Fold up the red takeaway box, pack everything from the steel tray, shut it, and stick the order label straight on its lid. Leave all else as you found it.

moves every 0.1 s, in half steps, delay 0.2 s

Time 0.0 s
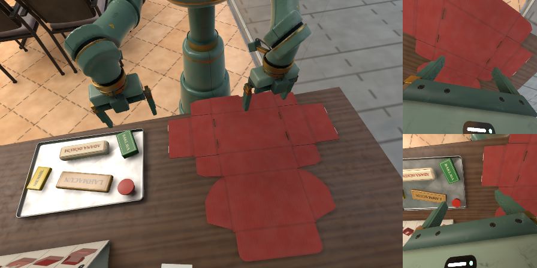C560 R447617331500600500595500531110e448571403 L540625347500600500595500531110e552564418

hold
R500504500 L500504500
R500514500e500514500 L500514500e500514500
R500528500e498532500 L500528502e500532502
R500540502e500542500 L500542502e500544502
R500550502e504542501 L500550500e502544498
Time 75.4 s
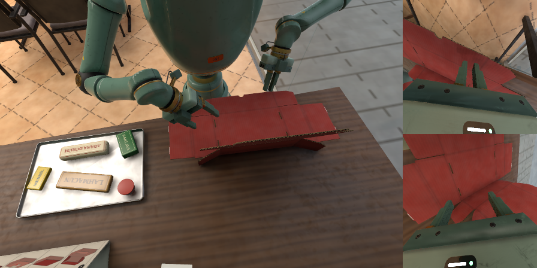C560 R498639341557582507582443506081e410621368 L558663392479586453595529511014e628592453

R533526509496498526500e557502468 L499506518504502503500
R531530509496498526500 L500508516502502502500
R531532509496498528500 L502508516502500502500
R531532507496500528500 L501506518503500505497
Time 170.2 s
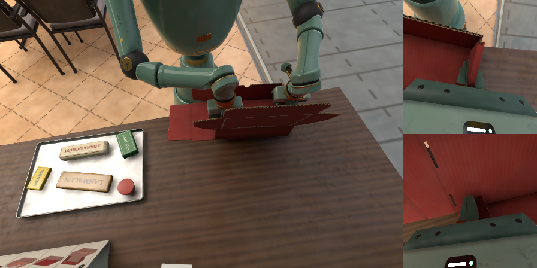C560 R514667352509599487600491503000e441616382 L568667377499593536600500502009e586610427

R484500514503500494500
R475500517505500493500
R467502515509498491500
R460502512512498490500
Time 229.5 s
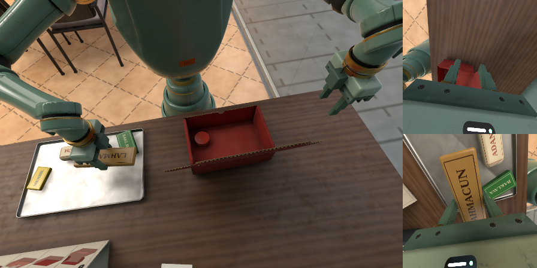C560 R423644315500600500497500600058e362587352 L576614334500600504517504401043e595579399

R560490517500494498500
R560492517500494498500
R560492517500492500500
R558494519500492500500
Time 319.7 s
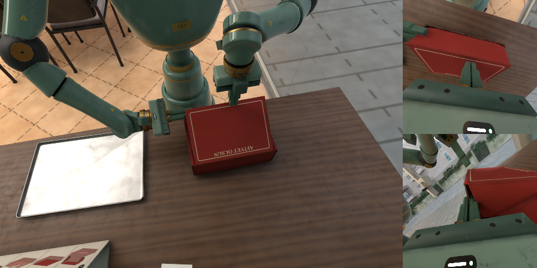C560 R486637349598500518516539409002e392578353 L517624346500600500599500517001e563582400

R501510496488500498500 L498508500502500500500
R501512496490500499500 L500508498
R500510498492502499500 L500506498
R500506500492502499500 L500504500
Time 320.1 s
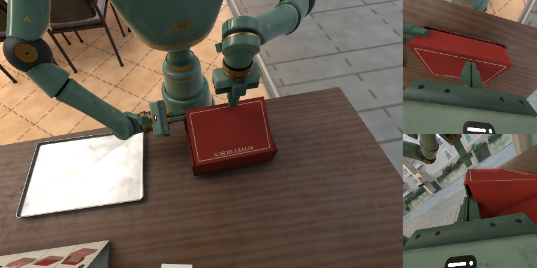C560 R486639349598500518517531406002e394580354 L516626345500600500599500517001e561583401

R500504500
hold
hold
hold
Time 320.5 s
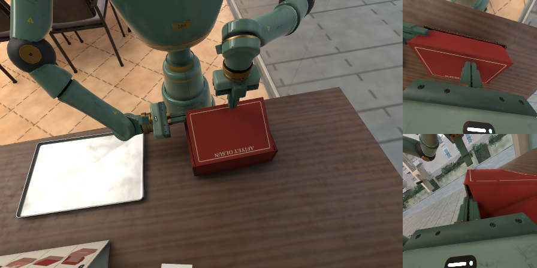C560 R486640349598500518517528405002e394581355 L516626345500600500599500517001e561584401

hold
R500502500 L500502500
R500504500496500499500 L500506500
R500506500494500499500 L500512502
R500508500492502499500 L500514502
R500510502492502499500 L500514502
R500510502492502499500 L500514500e491510509
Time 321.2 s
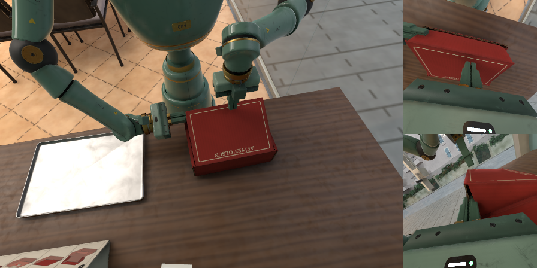C560 R486642349598500518517525405002e395582355 L516629346500600501599500517001e561585402

R500508502494500499500 L500514502
R500508502494500499500 L499514504
R500508502492502501500 L500514502
R500508500492502501500 L500514502
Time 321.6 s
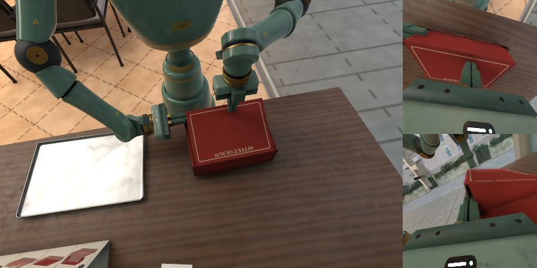C560 R486644349598500518518521404002e396583356 L516632346500600501599500517001e559586403

R500508502 L498510502
R500506500496500499500 L500506502
hold
L500502500
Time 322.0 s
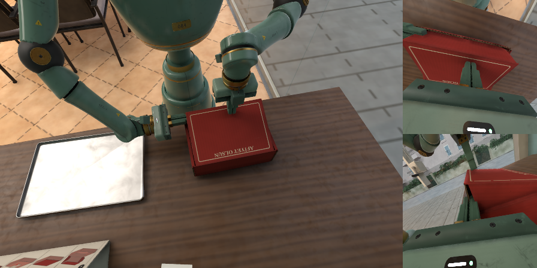C560 R486645350598500518518517403002e397584357 L516634346500600500599500517001e559587404

R500500500
hold
hold
R499500504498502502514
R497500508498502502511
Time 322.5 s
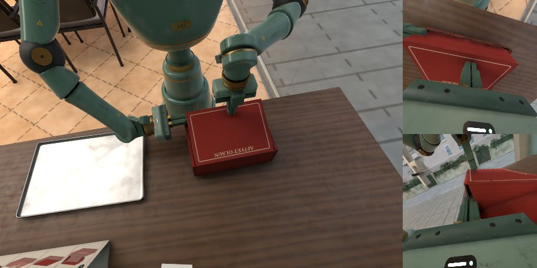C560 R486645350598500518518517403002e397584357 L516635346500600500599500517001e558587404

R497498508
R499498510
hold
L500498502
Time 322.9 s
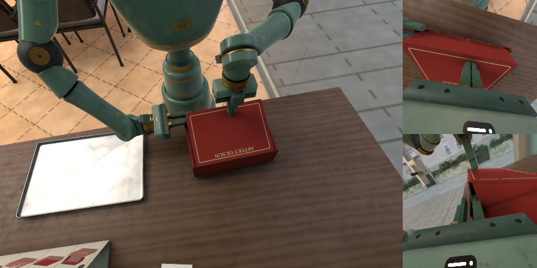C560 R485645351599501517517516403013e395584357 L516635346500600500599500517001e558587404

R494498501
R488498500
R478498499
R472498496
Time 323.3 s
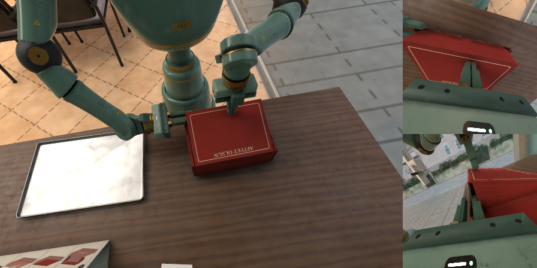C560 R485645351599501517517516403013e394583357 L516635346500600500599500517001e559587404

R471498494
R473496494
R472494496
R472494496
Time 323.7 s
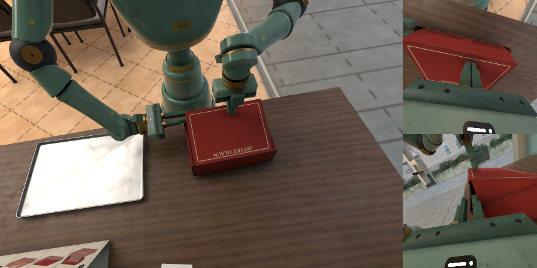C560 R479645350599501517517516403013e391582357 L516635346500600500599500517001e559587404

R478494497
R484494500
hold
R498498500
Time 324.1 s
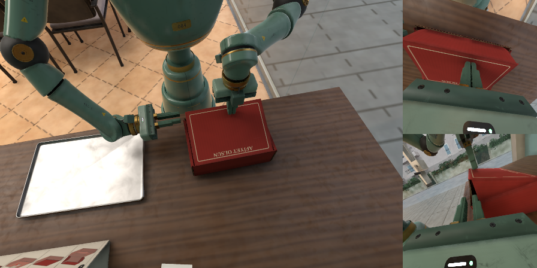C560 R474644349599501517517516403013e387580357 L516635346500600500599500517001e559587404

hold
hold
L500502502
L500504502
L500506502
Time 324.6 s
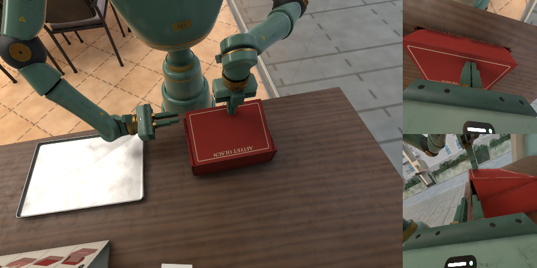C560 R473643349599501517517516403013e387580357 L516635346500600500599500517001e559587404

L499508504
L501512504
L501518506
L501518504
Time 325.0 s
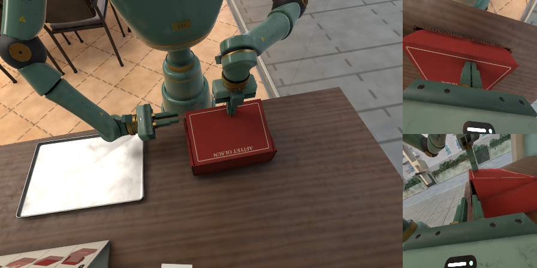C560 R473643349599501517517516403013e387580357 L516636347500600500599500517001e558588405

L501516504
L499516504
L499516504
L499514504
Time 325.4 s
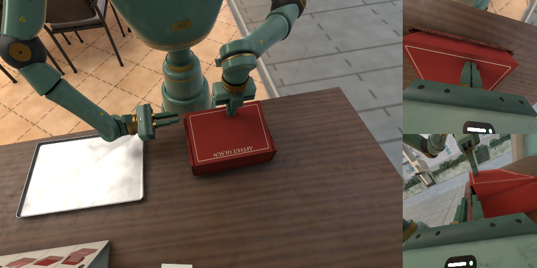C560 R473643349599501517517516403013e387580357 L516639347500600500599500517001e558589406

L499514504
L499516504
L499516504
L497516504
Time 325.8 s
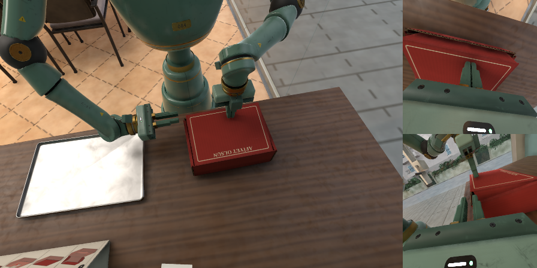C560 R473643349599501517517516403013e387580357 L516643348500600500599500517001e557590407

L497516504
L500516502
L502514502
L502514500
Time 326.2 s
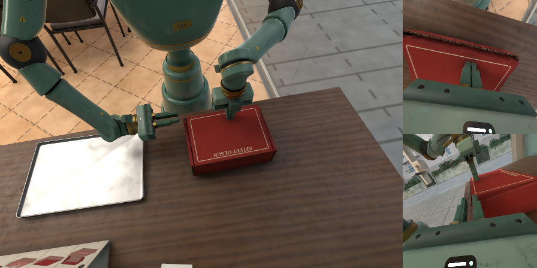C560 R473643349599501517517516403013e387580357 L516646348500600500599500517001e556591408

L500514500
L500510502
hold
L500502502
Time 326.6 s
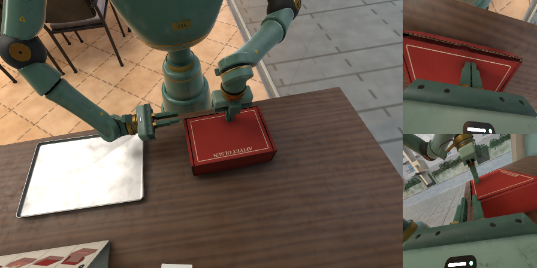C560 R473643349599501517517516403013e387580357 L516649349500600501599500517001e556592409

hold
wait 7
Re492506499 Le500510500
hold
Re487506494 L500500500e503516496
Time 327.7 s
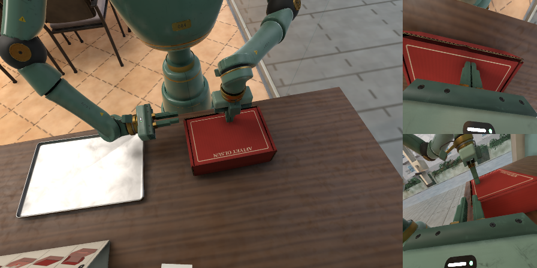C560 R473643349599501517517516403013e387581357 L516649349500600500599500517001e556592409

R500496500e485506492 L500498500e505518495
Re481508491 Le507522495
Re483508491 Le507520493
Re481510491 Le509522491
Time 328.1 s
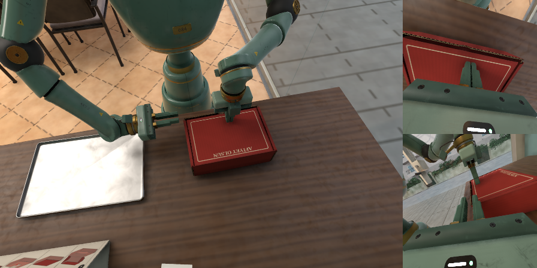C560 R473643349599501517517516403013e383582356 L516649349500600500599500517001e557596408

Re479512491 Le510526489
R500498502e479512491 Le510528487
Re479512491 L498498500e510528485
Re479514491 Le513528484
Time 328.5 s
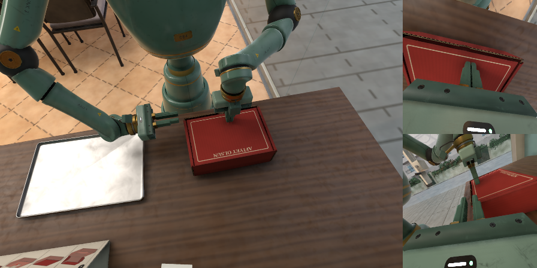C560 R473643349599501517517516403013e379584354 L516649349500600500599500517001e559602406

Re479516491 Le515528482
Re479516493 Le515526480
Re479516493 Le515524478
Re481518493 L500498500e518522476
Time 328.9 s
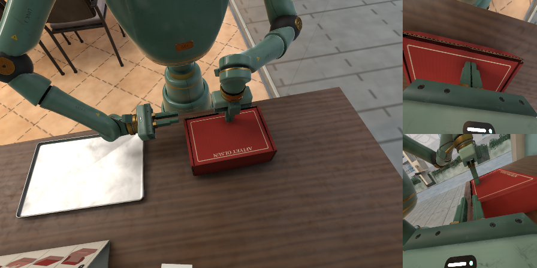C560 R473643349599501517517516403013e374587352 L516649349500600500599500517001e562608403

Re481518493 Le518520474
Re481518493 Le520518473
Re481520495 Le521516471
Re481520495 Le521512469
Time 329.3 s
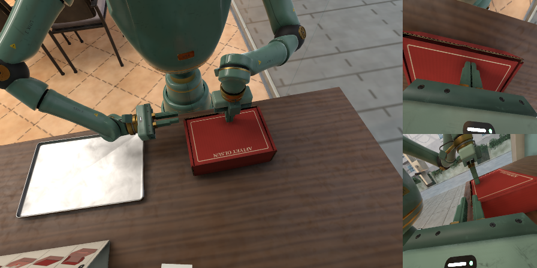C560 R473643349599501517517516403013e370591350 L516649349500600500599500517001e566612397

Re482520495 Le521510469
Re484520496 Le521508469
Re484520498 Le521506469
Re484520498 Le519506468
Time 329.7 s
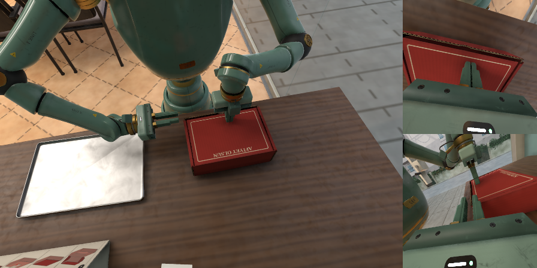C560 R473643349599501517517516403013e365595349 L516649349500600500599500517001e571615391

Re484520498 Le519506468
Re484522498 Le517506468
Re486522498 Le517504468
Re486522498 L500500500e515504470
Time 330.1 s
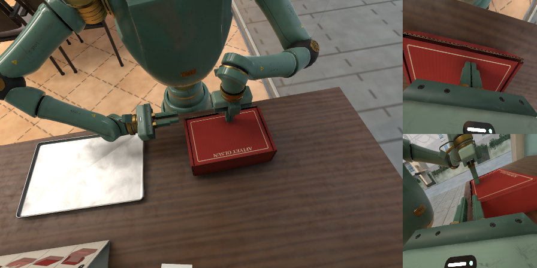C560 R473643349599501517517516403013e362599349 L516649349500600500599500517001e575616384

Re488520498 Le512504473
Re492518499 L500500502e509502479
R500500502e494514499 L500500502e507502483
Re494512499 Le506502487
